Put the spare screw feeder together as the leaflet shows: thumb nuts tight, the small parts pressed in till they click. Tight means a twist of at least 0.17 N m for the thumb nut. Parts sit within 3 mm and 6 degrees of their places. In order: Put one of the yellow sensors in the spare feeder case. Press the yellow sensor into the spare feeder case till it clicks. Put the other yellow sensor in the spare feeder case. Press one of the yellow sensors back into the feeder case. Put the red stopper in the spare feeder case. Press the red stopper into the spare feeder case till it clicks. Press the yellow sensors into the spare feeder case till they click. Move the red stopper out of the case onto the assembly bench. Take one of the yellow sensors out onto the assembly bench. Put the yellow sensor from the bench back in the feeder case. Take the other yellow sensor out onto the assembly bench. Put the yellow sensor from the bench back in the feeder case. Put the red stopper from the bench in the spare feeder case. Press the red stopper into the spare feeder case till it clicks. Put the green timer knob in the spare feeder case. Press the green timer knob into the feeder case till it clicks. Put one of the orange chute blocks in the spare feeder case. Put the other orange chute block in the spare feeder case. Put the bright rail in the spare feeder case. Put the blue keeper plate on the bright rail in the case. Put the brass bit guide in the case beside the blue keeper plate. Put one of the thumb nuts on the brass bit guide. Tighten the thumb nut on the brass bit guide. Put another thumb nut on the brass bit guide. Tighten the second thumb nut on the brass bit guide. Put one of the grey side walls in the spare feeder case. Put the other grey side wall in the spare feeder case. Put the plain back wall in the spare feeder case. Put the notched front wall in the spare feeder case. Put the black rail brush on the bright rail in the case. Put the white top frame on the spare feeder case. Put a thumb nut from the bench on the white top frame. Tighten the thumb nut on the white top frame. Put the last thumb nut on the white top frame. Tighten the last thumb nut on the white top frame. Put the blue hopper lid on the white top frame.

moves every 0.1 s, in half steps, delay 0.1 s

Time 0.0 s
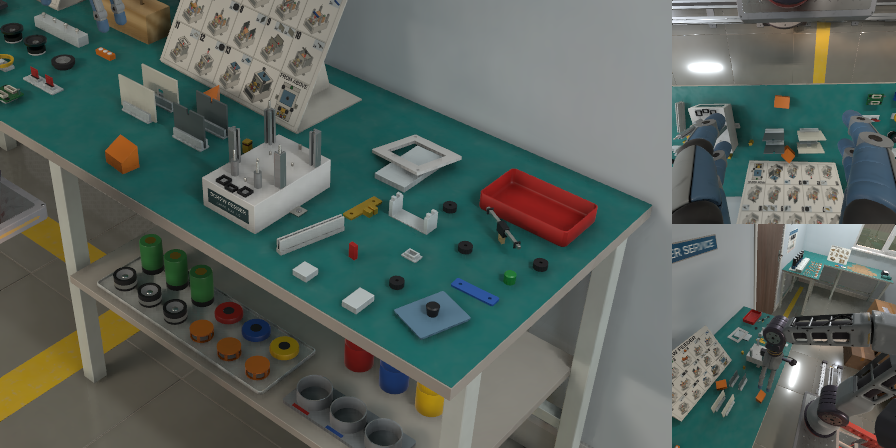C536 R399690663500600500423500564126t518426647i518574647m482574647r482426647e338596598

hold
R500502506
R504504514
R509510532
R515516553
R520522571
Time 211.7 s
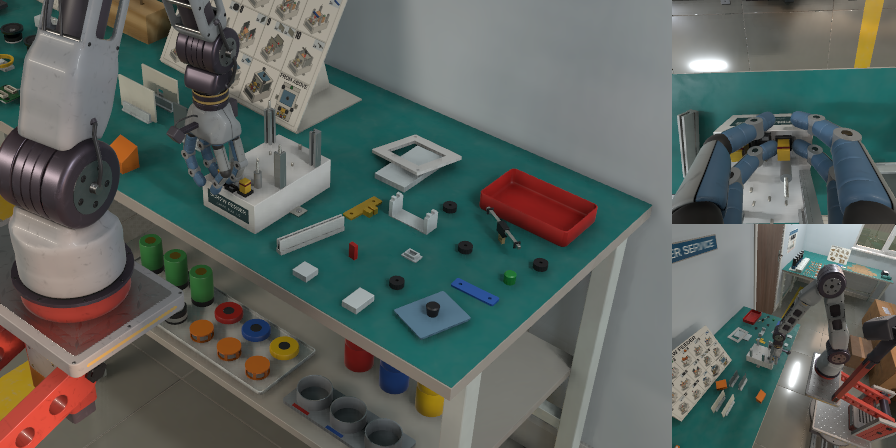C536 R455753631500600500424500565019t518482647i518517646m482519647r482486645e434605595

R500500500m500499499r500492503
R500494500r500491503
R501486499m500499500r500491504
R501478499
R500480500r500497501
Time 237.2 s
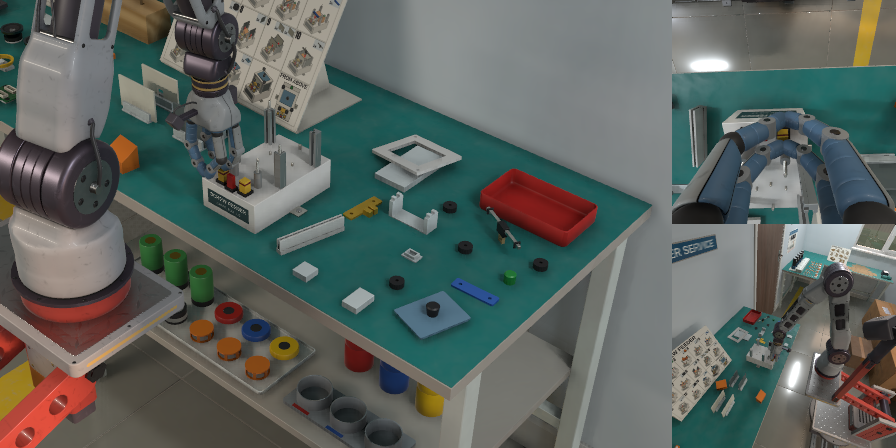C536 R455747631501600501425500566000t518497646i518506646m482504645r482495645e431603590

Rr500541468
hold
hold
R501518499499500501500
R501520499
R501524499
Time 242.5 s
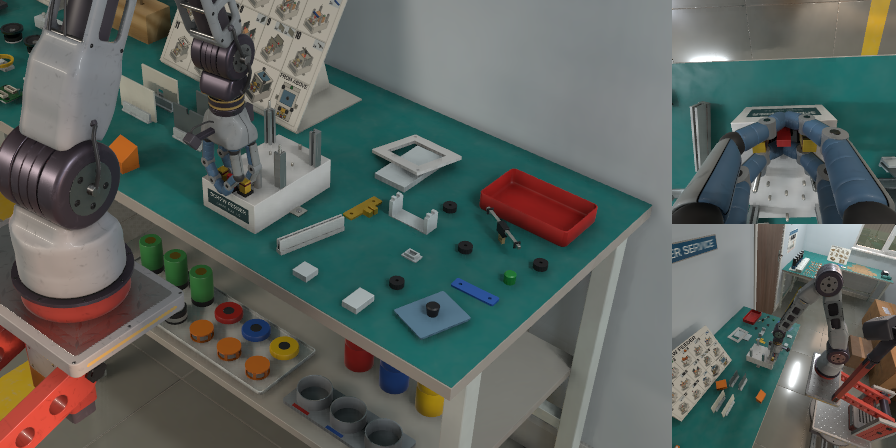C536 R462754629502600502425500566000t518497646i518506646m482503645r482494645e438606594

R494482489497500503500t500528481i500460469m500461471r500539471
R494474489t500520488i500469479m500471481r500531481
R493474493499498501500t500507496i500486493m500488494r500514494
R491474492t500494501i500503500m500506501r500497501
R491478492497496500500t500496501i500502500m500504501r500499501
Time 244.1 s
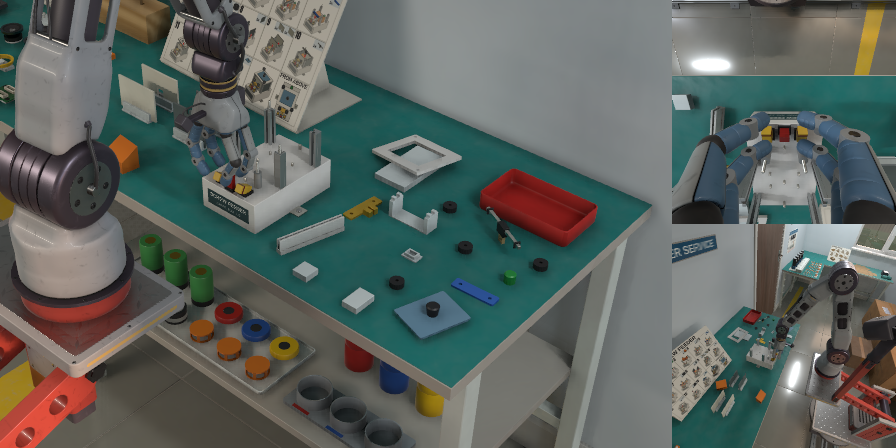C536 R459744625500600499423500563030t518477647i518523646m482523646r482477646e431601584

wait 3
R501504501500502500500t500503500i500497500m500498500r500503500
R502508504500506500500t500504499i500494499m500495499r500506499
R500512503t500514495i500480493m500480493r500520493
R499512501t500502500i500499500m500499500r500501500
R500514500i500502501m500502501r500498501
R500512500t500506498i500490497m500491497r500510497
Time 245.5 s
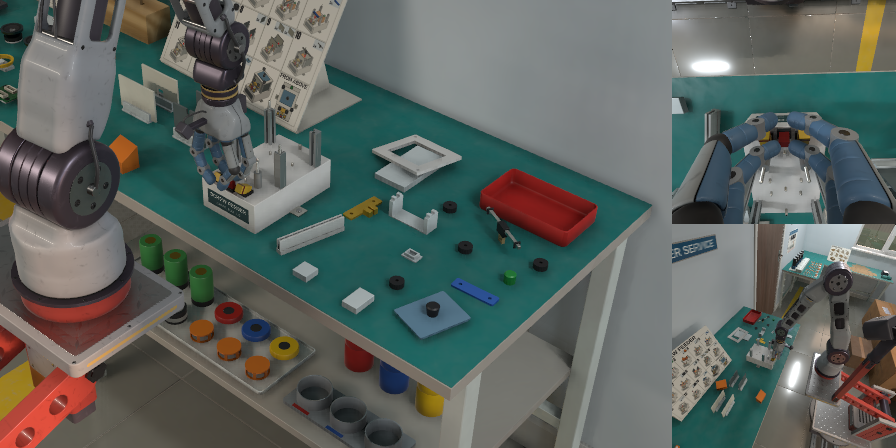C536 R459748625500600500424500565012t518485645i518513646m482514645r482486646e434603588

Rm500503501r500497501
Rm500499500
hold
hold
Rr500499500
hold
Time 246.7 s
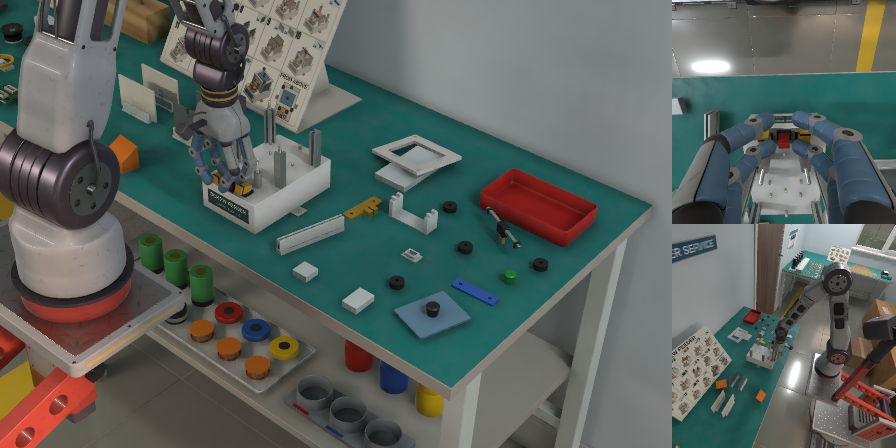C536 R459749625500600499424500565016t518483646i518515646m482515646r482484646e434603588

R500504500t500517492i500476488m500474487r500525488
Rt500494503i500510504m500503502r500497502
Rm500504502r500496502
Ri500512505m500505502r500495502
hold
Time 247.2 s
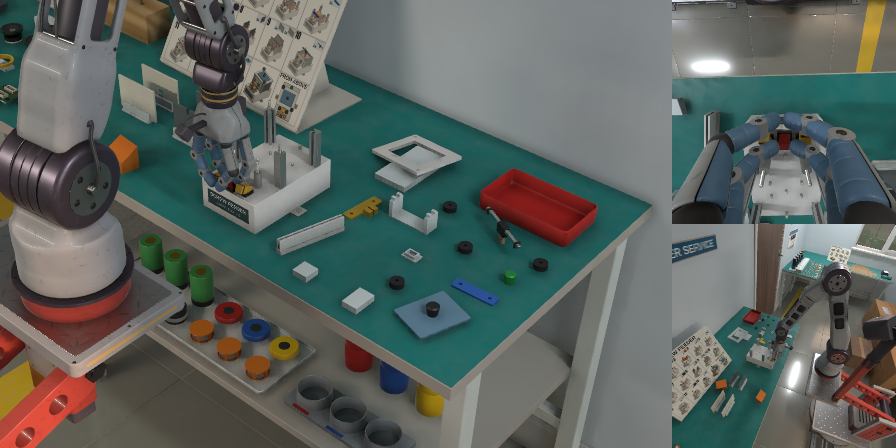C536 R459749625500600500424500565010t518486646i518512645m482515647r482485646e434603589

Rm500501500r500497501
Rm500499500
Rt500503500i500497500m500496500r500502501
Rt500504500i500495500m500495500r500504500
Rt500504500m500495500r500505500
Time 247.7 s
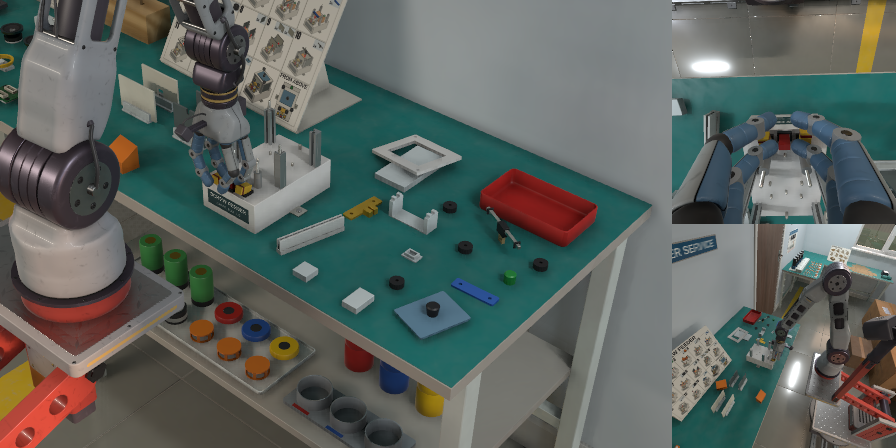C536 R459749625500600499424500565012t518486646i518514647m482515647r482486647e434603589

Rt500501500i500498499m500497499r500503499
Rt500503498i500495497m500492496r500508496
Rt500506497i500490495m500487494r500513494
Rt500506497m500486494r500513494
hold
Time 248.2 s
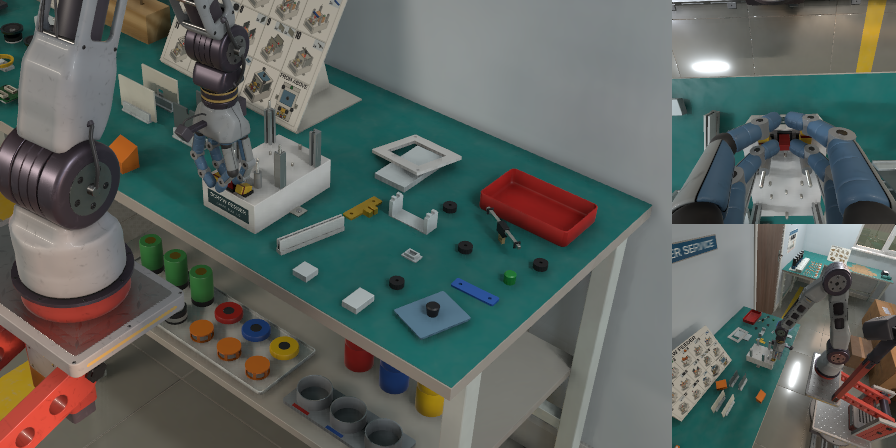C536 R459749625500600500424500565000t518492644i518506643m482513646r482488646e434603589

hold
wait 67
R500498500
R500496500
R500494500
R500492500
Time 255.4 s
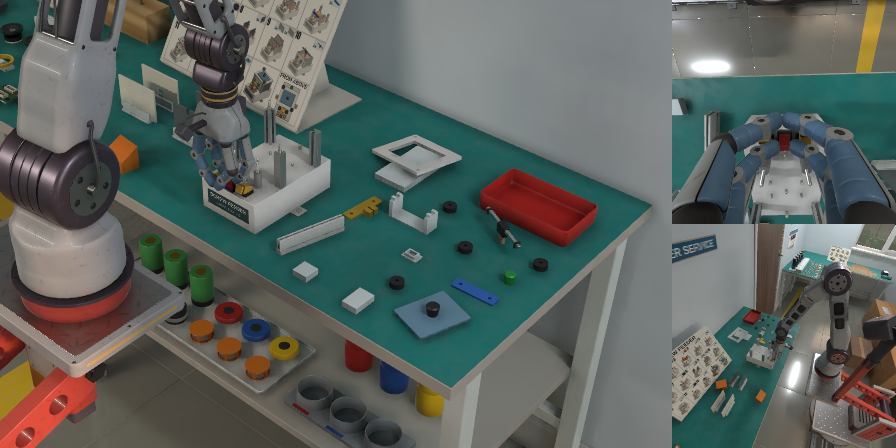C536 R459748625500600500424500565000t518492644i518505643m482513646r482488646e434603588

R500488500
R500486500
R500482500
R500482500
R500480500
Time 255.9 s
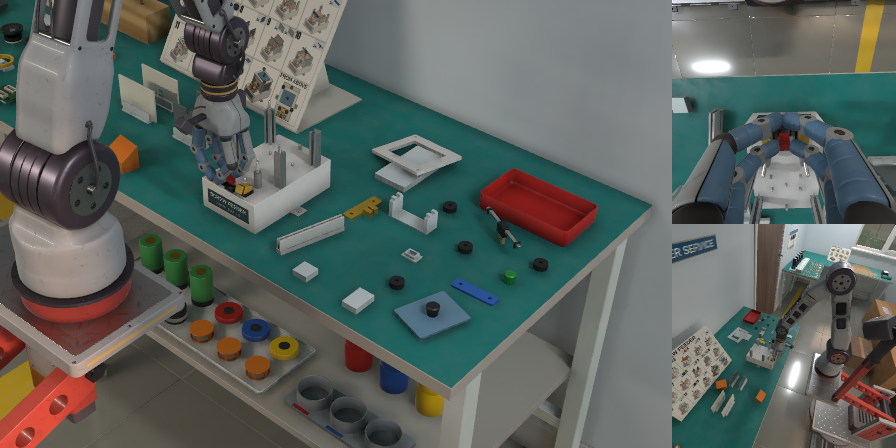C536 R459745625500600500424500565000t518492644i518505643m482513646r482488646e432601585

R500482500
hold
R500496500
hold
hold
hold
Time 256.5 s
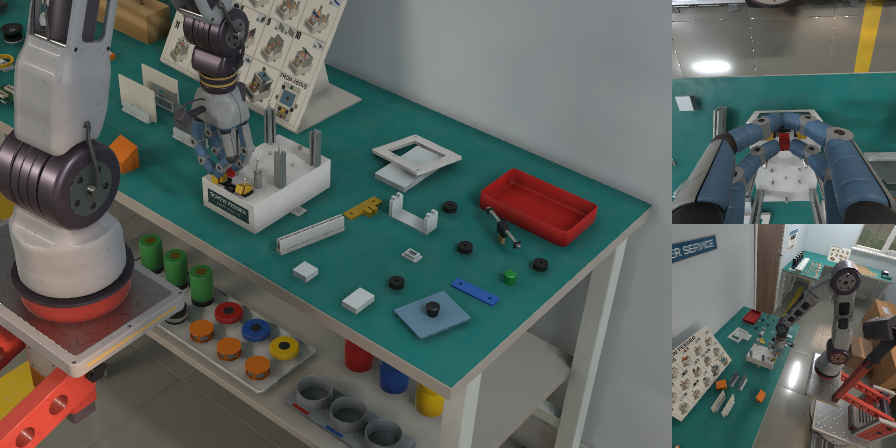C536 R459742625500600499424500565000t518492644i518505643m482513646r482488646e430600583

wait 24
R507498495
R516498488
R528496477
R540496466
R553492456
R562492451
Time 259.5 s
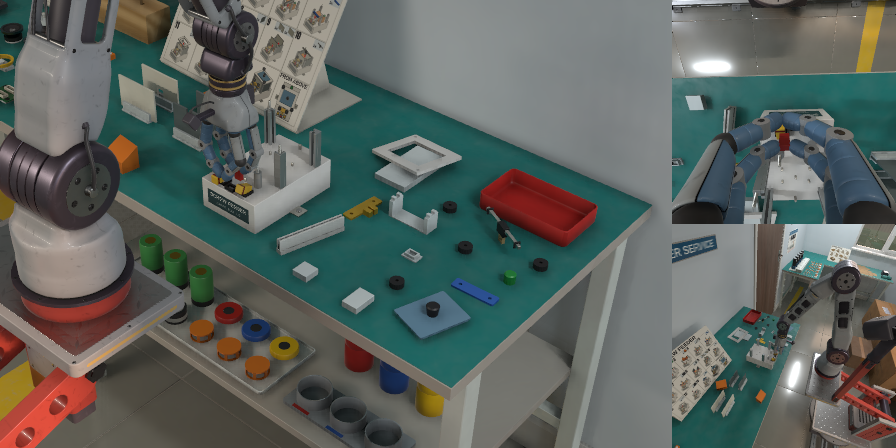C536 R465742620500600500424500565000t518492644i518505643m482513646r482488646e433600579

R565492451
R565496454
R564502458
R567510463
R570518466
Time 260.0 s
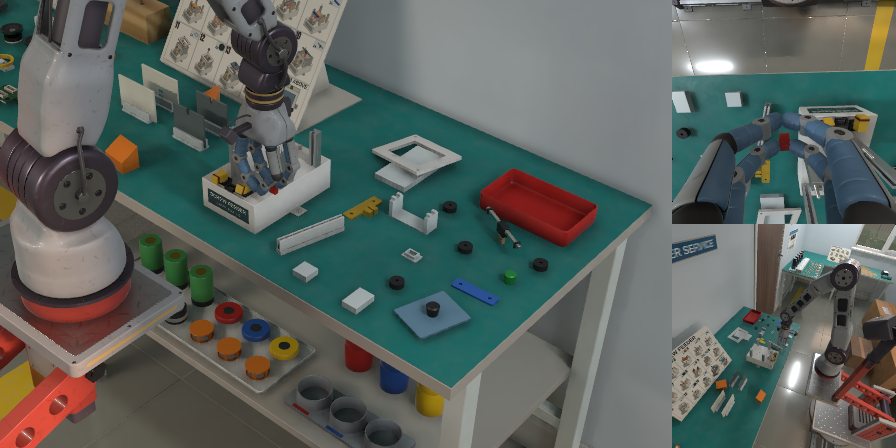C536 R481741608499600500424500565000t518492644i518505643m482513646r482488646e440601576

R573522469
R573524469
R572524470
R571526472
R568528475
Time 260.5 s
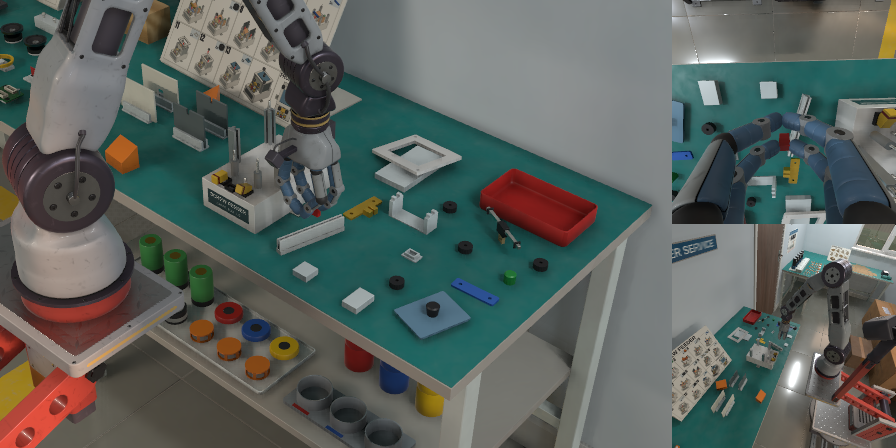C536 R499746600499600500424500565000t518492644i518505643m482513646r482488646e454606576

R554540478
R537554485
R521562494
R511560499
R504546501
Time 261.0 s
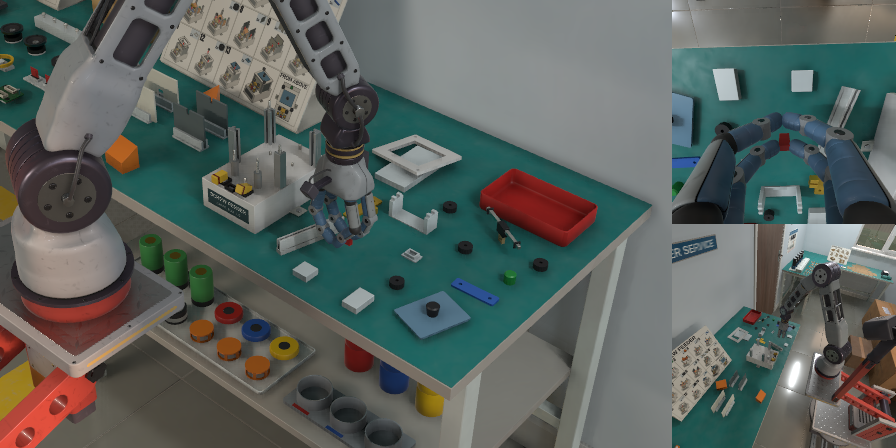C536 R509758596499600499424500565000t518492644i518505643m482513646r482488646e468614579

R501530501
R499514501
hold
R500500500
hold
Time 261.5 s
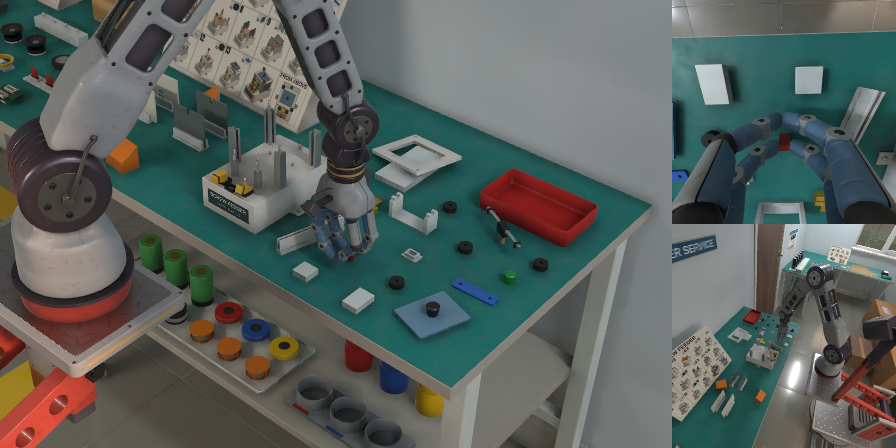C536 R510764596500600499424500565000t518492644i518505643m482513646r482488646e471617580

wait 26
R500502500
R500504500t500502499m500487495r500512495
Rt500499500i500501500m500492496r500507497
Rt500493502i500509502m500500499r500499499
Rt500489502i500514503m500506500r500493500
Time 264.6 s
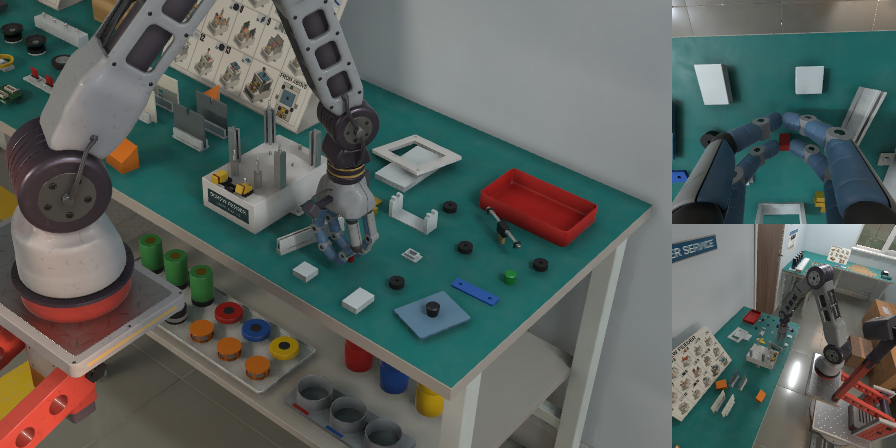C536 R510764596500600499424500565001t518490645i518507644m482513646r482487646e471617580

Rt500490502i500513503m500507501r500493501
Rm500507501r500493501
Rm500503501r500497501
Rm500501500r500499500
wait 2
R500492500
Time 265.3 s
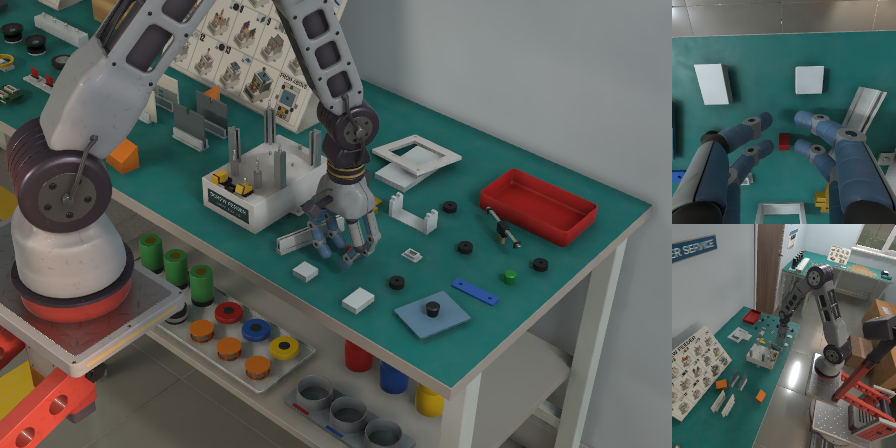C536 R510764596500600499424500565024t518480647i518520646m482520647r482480647e471617580

R499482501
R496462502
R487448502t500498500i500502500m500502500r500499500
R471440509r500498500
R450446520r500499500
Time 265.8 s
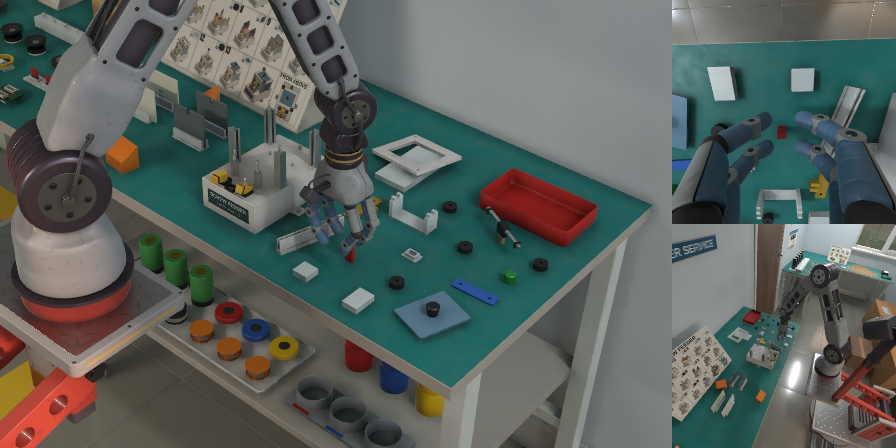C536 R507755597500600500424500565026t518479647i518521647m482521647r482479647e463611578

R434452527t500497500i500503500m500503500r500497500
R428456530t500498500i500502500m500501500r500498500
R425458530t500496500i500504500m500504500r500496500
R425460533501502501500t500499500i500501500m500501500r500498500
R425462533t500496500i500504500m500505500r500496500
